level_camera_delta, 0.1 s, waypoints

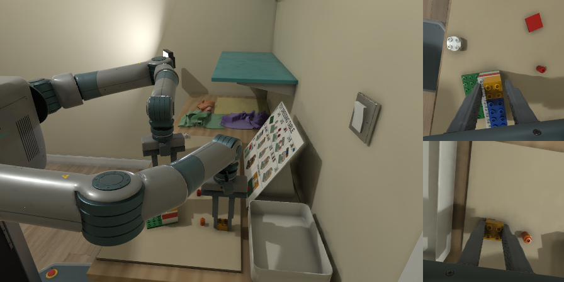R 43 579 614, 0 100 0, -100 0 9, 31. L -146 509 731, 0 100 0, 95 0 30, 44. Base. Camera 1384, 1 44 90, 100 -2 0

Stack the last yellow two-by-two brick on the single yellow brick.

R500500500500499500469 L506471508500498500500 B500500500
